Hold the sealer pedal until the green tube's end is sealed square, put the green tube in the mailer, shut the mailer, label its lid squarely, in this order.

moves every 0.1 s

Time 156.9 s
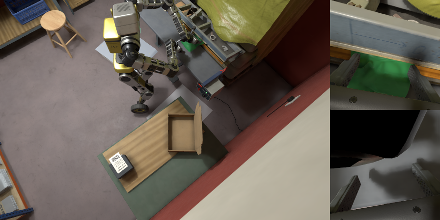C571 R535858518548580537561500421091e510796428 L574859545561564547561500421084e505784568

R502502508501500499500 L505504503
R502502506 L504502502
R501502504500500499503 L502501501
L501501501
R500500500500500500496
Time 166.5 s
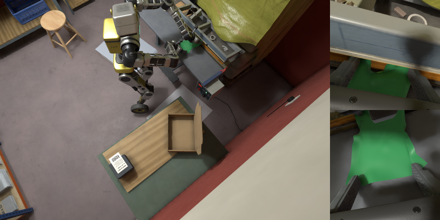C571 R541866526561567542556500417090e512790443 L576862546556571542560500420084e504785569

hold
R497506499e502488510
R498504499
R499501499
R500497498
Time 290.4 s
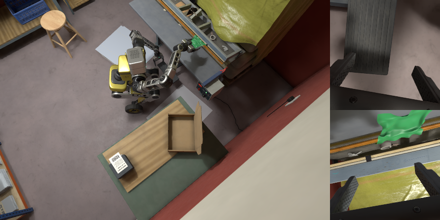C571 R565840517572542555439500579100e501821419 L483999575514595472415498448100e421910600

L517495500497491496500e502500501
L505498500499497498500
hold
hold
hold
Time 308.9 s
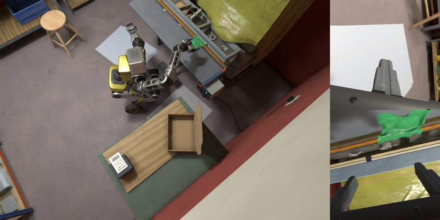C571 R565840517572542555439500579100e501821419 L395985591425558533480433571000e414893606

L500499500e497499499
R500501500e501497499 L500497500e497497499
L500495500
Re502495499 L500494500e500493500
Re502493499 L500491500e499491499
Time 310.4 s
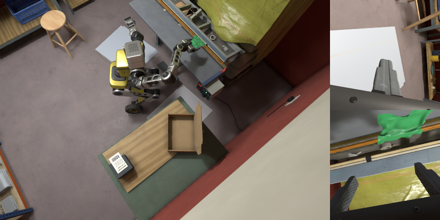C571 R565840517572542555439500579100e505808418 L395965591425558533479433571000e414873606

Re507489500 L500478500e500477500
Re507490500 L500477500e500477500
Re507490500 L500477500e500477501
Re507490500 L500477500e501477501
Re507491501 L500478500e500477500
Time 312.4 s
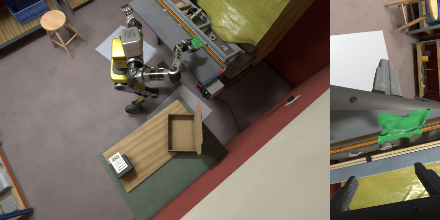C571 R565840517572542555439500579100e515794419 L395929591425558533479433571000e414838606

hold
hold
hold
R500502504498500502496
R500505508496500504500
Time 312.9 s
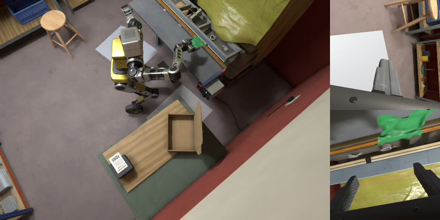C571 R565841518571545554439500579096e515794420 L395929591425558533480433571000e413838606

R499509512494500507494
R498511514493500509500
R498513515492500510494
R498513515492500510500
R499513515492500510494e497493528
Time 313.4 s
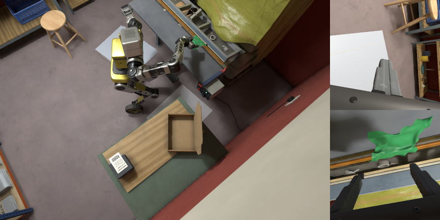C571 R564847526562563547439500579078e515789432 L395929591425558533480433571000e413838606

R500514516492500510500
R501517516492500510494
R500520515493500511500
R501521514493500511494
R502521513492500510500
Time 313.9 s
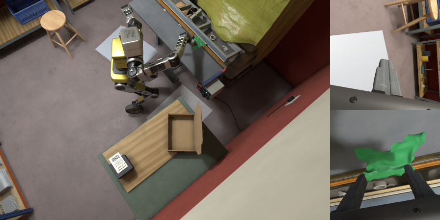C571 R565857534548580537439500579066e514794447 L395929591425558533479433571000e413838606

R501518511494500508494
R501514507496500505500
R501508503498500502500
R500503501499500501500
hold
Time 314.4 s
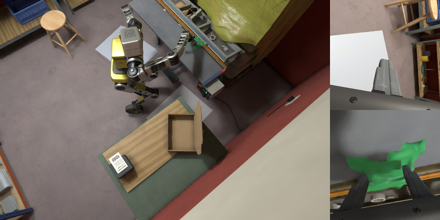C571 R565862536542585532439500579060e513800454 L395929591425558533480433571000e413838606

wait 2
R500501500
R500503500
R500505500
R500506500
R500506499
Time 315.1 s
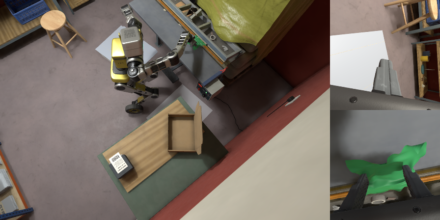C571 R565864536542585532439500579060e514801454 L395929591425558533480433571000e413838606

R499506499
R500507500
R500507501
R501506501
R500500500
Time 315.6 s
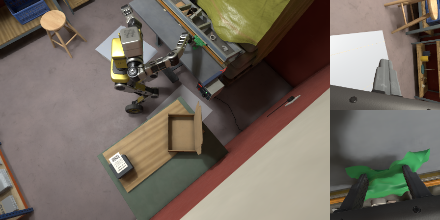C571 R565866536542585532439500579060e514802455 L395929591425558533479433571000e413838606

hold
hold
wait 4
R500501500
R500503500500500500494
hold
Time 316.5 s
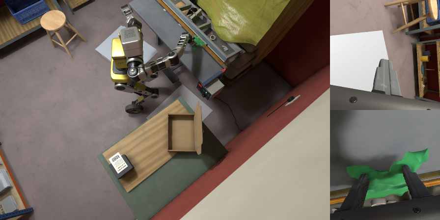C571 R565866536542585532439500579054e514802454 L395929591425558533480433571000e413838606

R500504500500500500494
hold
R500504500500500501494
R500503500
R499503500499500500494
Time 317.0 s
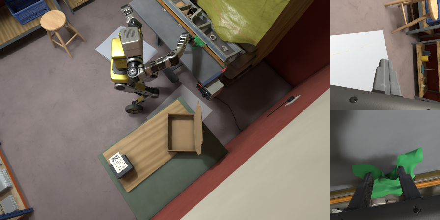C571 R565866536542584533439500579043e514803454 L395929591425558533479433571000e413838606

hold
R499503500500500501494
hold
R500504500500500501494
hold
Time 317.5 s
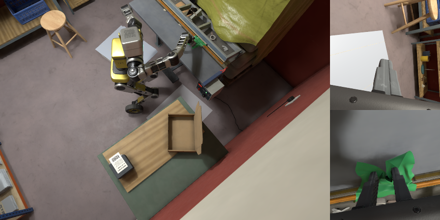C571 R565866536542584533439500579025e514803454 L395929591425558533479433571000e413838606

R500503500500500500494
hold
R499503500499500501494
hold
R499504500500500500496
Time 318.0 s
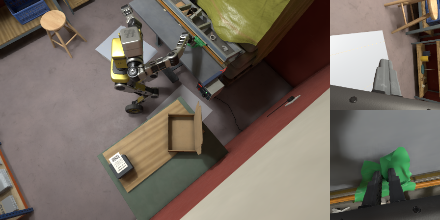C571 R565866536542585532439500579013e514802455 L395929591425558533479433571000e413838606

hold
R500503500500500501497
hold
R499504500499500501497
hold
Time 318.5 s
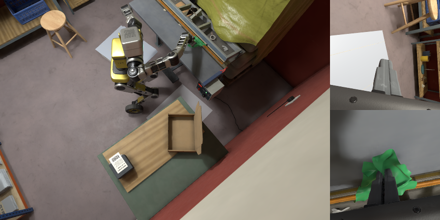C571 R565866537542584533439500579002e514803455 L395929591425558533479433571000e413838606

hold
R500503500500500500504
hold
hold
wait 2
R497502497
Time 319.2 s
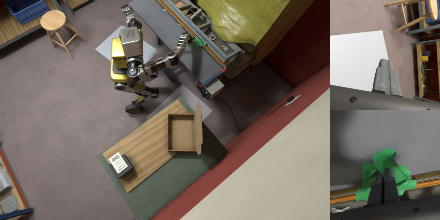C571 R565866537543584533439500579002e514802455 L395929591425558533479433571000e413838606

R494500494
R490497491
R487493489
R485490487
R483489485
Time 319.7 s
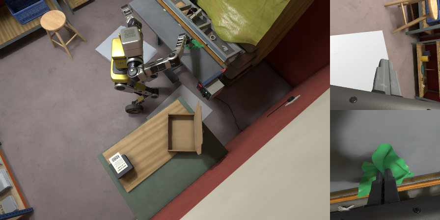C571 R559864532543584533439500579002e515797448 L395929591425558533480433571000e413838606

R483488485
R484486486
R484483487
R485481488
R487479490
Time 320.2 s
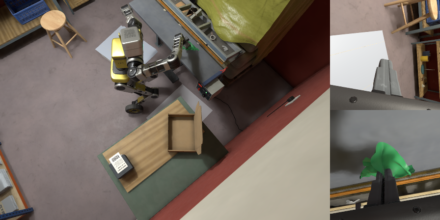C571 R550854524543584532439500579002e514787439 L395929591425558533480433571000e413838606

R489479492
R490479492
R491479491
R492481493
R493485494
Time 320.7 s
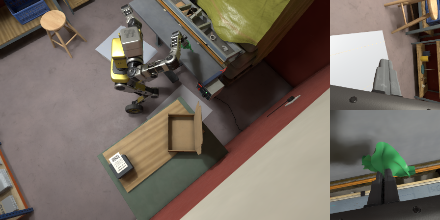C571 R545844520543584532439500579002e511780433 L395929591425558533480433571000e413838606

R495489497
R497493498
R499497499
R500499499
hold
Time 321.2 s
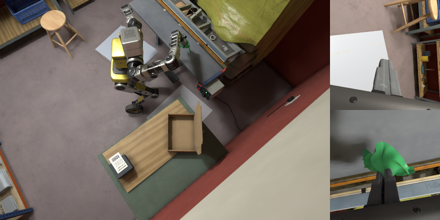C571 R544841519542585532439500579002e510778431 L395929591425558533480433571000e413838606

R500500500
hold
R500498500e498495501 L500498500
R500493500e498490501 L500493500e500493500
R500487500e500485501 L500487500e500487500
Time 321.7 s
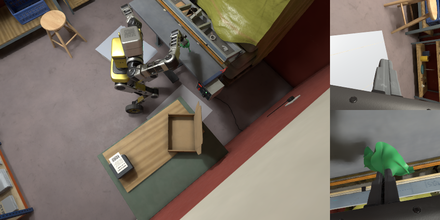C571 R544839519543584532439500579002e510776431 L395927591425558533480433571000e413837606

R500481500e500481500 L500481500e500481499
R500477500e500478500 L500477500e501477501
R500473500e499477499 L500473500e502473503
R500475500e499478499 L500475500e502475502
R500478500e500479500 L500478500e501478501
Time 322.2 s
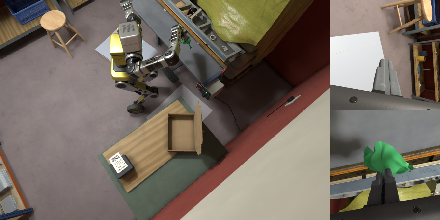C571 R544827519542585532439500579002e510765431 L395916591425558533479433571000e414824607

R500480500e500479500 L500480500e500480500
R500479500e500479500 L500479500e500479500
R500479500e500479500 L500479500e500479500
R500480500e500480500 L500480500e499480499
R500480500e500480500 L500480500e499480499
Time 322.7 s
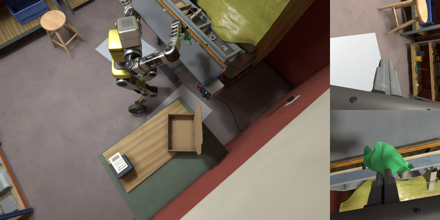C571 R544815519542585532439500579002e510754431 L395903591425558533479433571000e414813607

R500480500e500479500 L500480500e500480500
R500479500e500479500 L500480500e500480500
R500480500e500480500 L500481500e499480499
R500479500e500479500 L500479500e500479500
R500479500e500479500 L500478501e501478500
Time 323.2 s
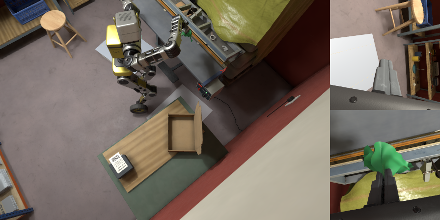C571 R544803519542585532439500579002e510743431 L395892591425558533479433571000e414802607

R500479500e500479500 L500479500e500479500
R500482500e500480500 L500481500e499481499
R500486500e501482501 L500485500e497485497
R500491500e501487501 L500491500e497490497
L500497500
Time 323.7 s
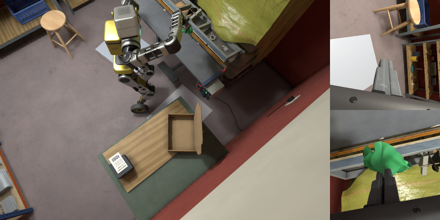C571 R544796519543585532439500579002e510733431 L395884591425558533479433571000e413793606

hold
hold
hold
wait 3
B499500500
B498500500
